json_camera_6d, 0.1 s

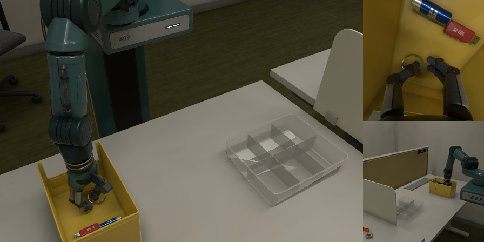R -218 190 850, 1 77 64, -59 52 -62, 12, tips 0 -14 122, 10 13 123, -10 13 123. Camera 707, -1 -77 -64
{"arm": {"position": [-0.218, 0.190, 0.850], "rotation": [0.811, 0.367, -0.456, -0.586, 0.523, -0.619], "gripper": 0.012, "thumb": [0.000, -0.014, 0.122], "index": [0.010, 0.013, 0.123], "middle": [-0.010, 0.013, 0.123]}}

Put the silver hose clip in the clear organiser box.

{"arm": {"position": [-0.218, 0.191, 0.851], "rotation": [0.810, 0.368, -0.456, -0.586, 0.524, -0.618], "gripper": 0.005, "thumb": [0.000, -0.010, 0.122], "index": [0.010, 0.008, 0.123], "middle": [-0.010, 0.008, 0.123]}}
